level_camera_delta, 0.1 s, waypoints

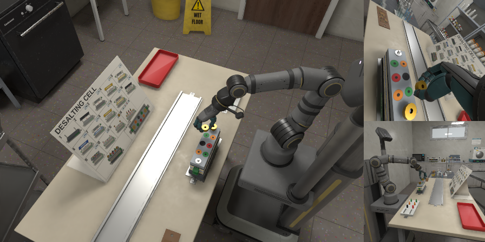R 86 888 624, 1 100 0, -96 1 -27, 20, tips 13 22 105, 20 53 105, 5 55 105. Base. Camera 1033, 0 80 60, 100 0 0

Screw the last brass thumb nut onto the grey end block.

R476501404499459501486t499510497i500497499m500495498 B500499500
